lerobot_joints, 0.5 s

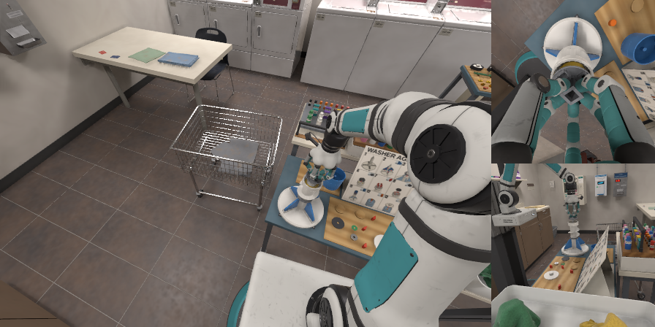R joints -8 15 115 0 50 105, 520 63 1017, 0 0 -100, -14 -99 0, 22, tips 0 -20 147, 18 -6 146, 10 15 146, -11 16 146, -18 -6 147. Torso joints 705. Base. Camera 14 208 1644, 59 17 -79, 28 -96 0
{"j1.pos": -7.6, "j2.pos": 15.2, "j3.pos": 115.2, "j4.pos": 0.2, "j5.pos": 49.7, "j6.pos": 105.2, "grip.pos": 14, "thumb_x.pos": 0.0, "thumb_y.pos": -20.4, "thumb_z.pos": 146.9, "index_x.pos": 17.7, "index_y.pos": -5.7, "index_z.pos": 146.3, "middle_x.pos": 10.3, "middle_y.pos": 14.7, "middle_z.pos": 146.5, "ring_x.pos": -10.7, "ring_y.pos": 15.6, "ring_z.pos": 146.1, "little_x.pos": -18.1, "little_y.pos": -6.0, "little_z.pos": 146.5, "t1.pos": 705.0, "forward.pos": 0.0, "left.pos": 0.0, "turn_left.pos": 0.0}

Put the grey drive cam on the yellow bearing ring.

{"j1.pos": -7.6, "j2.pos": 16.1, "j3.pos": 115.9, "j4.pos": 0.2, "j5.pos": 47.9, "j6.pos": 105.2, "grip.pos": 5, "thumb_x.pos": 0.0, "thumb_y.pos": -7.7, "thumb_z.pos": 140.4, "index_x.pos": 3.1, "index_y.pos": -3.0, "index_z.pos": 138.3, "middle_x.pos": 9.1, "middle_y.pos": 0.8, "middle_z.pos": 140.5, "ring_x.pos": -9.2, "ring_y.pos": 2.6, "ring_z.pos": 140.1, "little_x.pos": -2.2, "little_y.pos": -1.0, "little_z.pos": 137.1, "t1.pos": 705.0, "forward.pos": 0.0, "left.pos": 0.0, "turn_left.pos": 0.0}
